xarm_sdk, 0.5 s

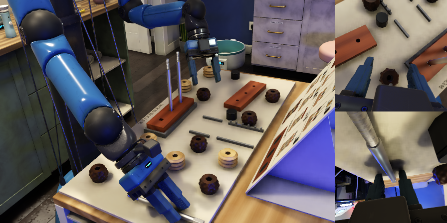R 762 -268 27, 68 18 -71, -26 97 0, 28. L 490 141 82, 50 -34 -80, -53 -85 3, 62. Base. Camera 1149 -620 559, -64 58 -50, 70 71 -7
right.set_servo_cartesian([762.3, -268.0, 27.5, 179.9, 45.2, -165.1])
right.set_gripper_position(250)
left.set_servo_cartesian([490.5, 141.1, 82.4, 177.8, -37.2, -30.7])
left.set_gripper_position(558)
base.move(0.0, 0.0, 0.0)

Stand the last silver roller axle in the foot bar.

right.set_servo_cartesian([762.5, -268.0, 27.7, 180.0, 45.2, -165.1])
right.set_gripper_position(0)
left.set_servo_cartesian([467.6, 145.7, 72.0, 179.7, -33.2, -22.3])
